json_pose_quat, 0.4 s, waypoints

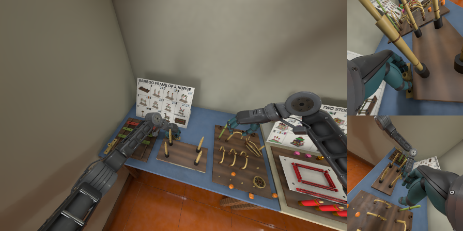R 537 -252 279, 0 -1 -100, 24 97 -1, 36, tips 15 21 124, 24 73 126, 7 72 126, -10 40 66. L 640 52 16, 0 0 -100, -22 97 -1, 36, tips 15 -21 124, 24 -72 125, 6 -72 125, -10 -40 66. Base. Camera 237 7 717, 64 6 -76, 9 -100 0
{"right": {"position": [0.537, -0.252, 0.279], "rotation": [0.000, 0.123, 0.992, -0.004], "gripper": 0.036, "thumb": [0.015, 0.021, 0.124], "index": [0.024, 0.073, 0.126], "middle": [0.007, 0.072, 0.126], "ring": [-0.010, 0.040, 0.066]}, "left": {"position": [0.640, 0.052, 0.016], "rotation": [0.002, -0.113, 0.994, -0.003], "gripper": 0.036, "thumb": [0.015, -0.021, 0.124], "index": [0.024, -0.072, 0.125], "middle": [0.006, -0.072, 0.125], "ring": [-0.010, -0.040, 0.066]}, "base": [0.000, 0.000, 0.000]}

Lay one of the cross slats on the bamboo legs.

{"right": {"middle": [0.006, 0.072, 0.126]}, "left": {"gripper": 0.022, "thumb": [0.015, -0.030, 0.124], "index": [0.024, -0.064, 0.125], "middle": [0.006, -0.066, 0.125]}}
